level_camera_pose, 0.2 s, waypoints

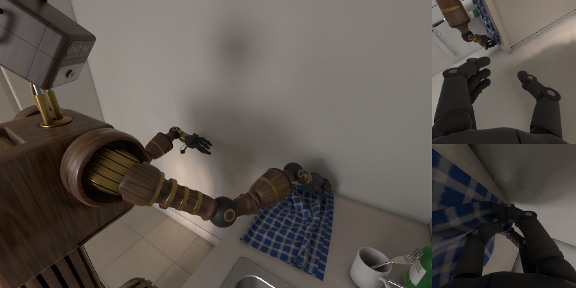R 482 621 744, 77 59 22, 57 -81 16, 0, tips 0 -1 143, 23 -9 142, 0 13 151, -23 -9 141. L -58 562 1033, 85 28 -46, 4 82 57, 49, tips 0 34 145, 23 -33 147, 0 -32 147, -23 -33 147. Camera 1569, -1 45 89, 100 2 0
R620655436577559522557419516000t500500500i500500500m500500500r500500500 L486641508585528454504582557049t500500500i500500500m500500500r500500500

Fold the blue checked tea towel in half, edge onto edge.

R621655436578559522557419517000t500516490m500477490 L485640508584528454504582557049
